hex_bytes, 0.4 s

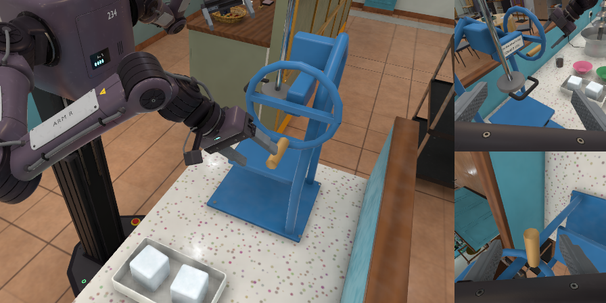R 82 457 533, 73 67 10, -66 68 31, 74. L 28 337 973, 29 31 -90, -94 25 -21, 110. Camera 871, 3 65 76, 100 -5 0

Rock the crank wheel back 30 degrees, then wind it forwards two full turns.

7368089F87BA80C8388008038057FF800800800000
